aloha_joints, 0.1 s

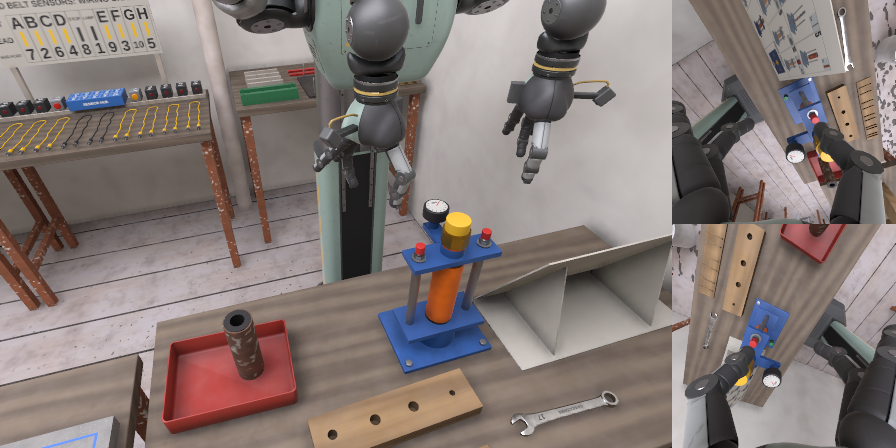R joints 123 33 -113 123 -71 20 -33, 436 -134 393, 1 1 -100, -86 -51 -1, 69, tips 0 -44 145, 23 103 129, 0 43 147, -23 102 129. L joints 124 35 -114 125 -71 19 -31, 431 148 392, 1 -1 -100, 88 -48 1, 69, tips 0 45 145, 23 -103 129, 0 -42 146, -23 -101 131. Torso joints 851. Base. Camera 922 -317 734, -76 19 -62, 26 97 -3
[2.157, 0.609, -1.990, 2.180, -1.239, 0.340, -0.543, 0.55, 0.000, 0.045, 0.145, 0.023, -0.103, 0.129, 0.000, -0.042, 0.146, -0.023, -0.101, 0.131, 2.143, 0.573, -1.974, 2.152, -1.234, 0.344, -0.567, 0.55, 0.000, -0.044, 0.145, 0.023, 0.103, 0.129, 0.000, 0.043, 0.147, -0.023, 0.102, 0.129, 0.851, 0.000, 0.000, 0.000]

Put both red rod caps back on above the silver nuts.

[2.178, 0.640, -1.992, 2.194, -1.255, 0.364, -0.572, 0.56, 0.000, 0.045, 0.145, 0.023, -0.103, 0.129, 0.000, -0.043, 0.146, -0.023, -0.103, 0.129, 2.181, 0.591, -1.997, 2.167, -1.233, 0.375, -0.580, 0.55, 0.000, -0.045, 0.145, 0.023, 0.103, 0.129, 0.000, 0.043, 0.147, -0.023, 0.102, 0.130, 0.851, 0.000, 0.000, 0.000]
